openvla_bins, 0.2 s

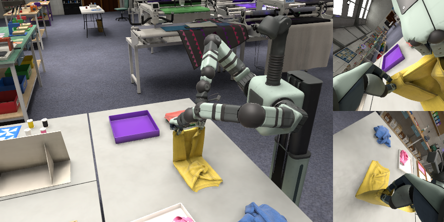R 173 82 1420, -4 79 61, -12 61 -79, 0, tips 13 33 103, 14 46 104, 6 37 53, -8 36 47. L 52 104 1380, -4 79 61, 59 52 -62, 0, tips 12 -33 104, 14 -46 105, 6 -37 53, -8 -36 47. Base. Camera 893, -3 -90 -44

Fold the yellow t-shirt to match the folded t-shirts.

133 134 114 131 127 130 0 128 128 128 128 128 128 128 128 128 128 128 128 133 134 115 131 127 129 1 128 128 128 128 128 128 128 128 128 128 128 128 128 128 128
